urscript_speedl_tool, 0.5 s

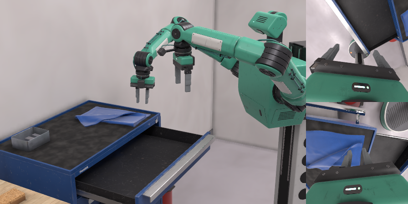R -69 655 1903, -5 100 1, 98 5 -21, 33. L 106 476 1569, 0 100 0, -25 0 97, 110. Camera 1702, -1 33 94, 100 3 0

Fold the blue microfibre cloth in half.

speedl(in_tool([-0.066, -0.097, -0.028, 0.25, 0.05, -0.67]), a=5) # right
rq_move(171) # right
speedl(in_tool([0.001, 0.000, 0.000, 0.00, 0.00, 0.00]), a=5) # left
rq_move(0) # left
